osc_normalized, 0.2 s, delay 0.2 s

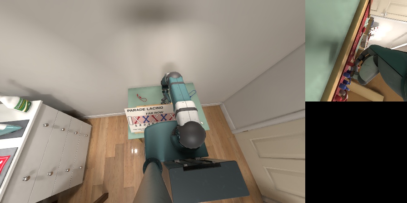R 399 20 45, -63 58 -53, -68 -74 0, 0, tips 17 35 105, 20 52 107, 6 45 66. Base. Head -6 63. Camera 3 167 965, 45 -4 -89, -10 -100 0

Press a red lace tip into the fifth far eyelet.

[0.032, -0.023, 0.103, -0.001, -0.002, -0.014, 0.80, 0.002, 0.005, -0.006, 0.002, -0.009, -0.003, 0.000, -0.004, 0.019, 0.000, 0.000, 0.000, 0.000, 0.000]
